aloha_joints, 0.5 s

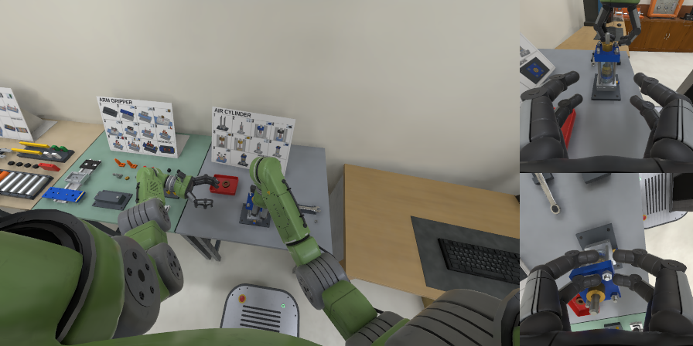R joints -34 -5 48 69 122 146 -9, 431 42 148, 0 0 -100, -97 26 0, 15, tips 18 -15 131, 18 15 130, -18 16 131, -18 -15 130. L joints 39 18 40 12 134 -165 41, 461 259 160, 0 -97 -26, -100 0 0, 72, tips 18 44 147, 18 -44 147, -18 -43 147, -18 44 146. Torso joints 822. Base. Camera 106 13 839, 58 8 -81, 14 -99 0
[0.673, 0.310, 0.692, 0.208, 2.337, -2.873, 0.713, 0.57, 0.018, 0.044, 0.147, 0.018, -0.044, 0.147, -0.018, -0.043, 0.147, -0.018, 0.044, 0.146, -0.600, -0.091, 0.830, 1.212, 2.121, 2.541, -0.155, 0.12, 0.018, -0.015, 0.131, 0.018, 0.015, 0.130, -0.018, 0.016, 0.131, -0.018, -0.015, 0.130, 0.822, 0.000, 0.000, 0.000]

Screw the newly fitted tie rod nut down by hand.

[0.673, 0.310, 0.692, 0.208, 2.337, -2.873, 0.713, 0.57, 0.018, 0.044, 0.147, 0.018, -0.044, 0.147, -0.018, -0.044, 0.147, -0.018, 0.044, 0.147, -0.600, -0.091, 0.831, 1.211, 2.121, 2.543, -0.159, 0.05, 0.018, -0.010, 0.131, 0.018, 0.011, 0.130, -0.018, 0.011, 0.131, -0.018, -0.010, 0.130, 0.822, 0.000, 0.000, 0.000]
